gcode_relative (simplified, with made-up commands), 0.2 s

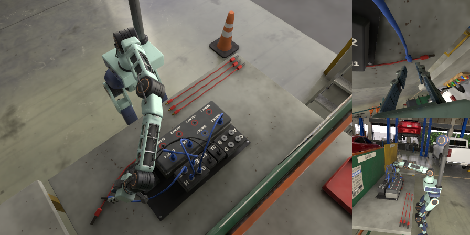R 532 -458 96, -35 -45 -82, 64 -76 15, 31. Base. Camera 881 -370 1161, -39 31 -87, 63 78 -1

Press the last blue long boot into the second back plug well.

G91 G1 X-1.6 Y-2.7 Z-8.5
